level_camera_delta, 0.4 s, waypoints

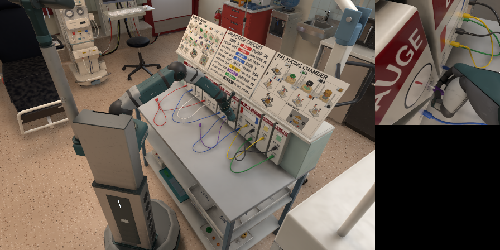R 286 1006 1300, 12 69 71, 46 60 -66, 0, tips 15 36 105, 19 57 108, 6 45 63. Base. Camera 1978, 0 64 77, 100 0 0

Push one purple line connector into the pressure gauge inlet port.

R502493501500500498501t505517490i504482488m500500500 B500500500
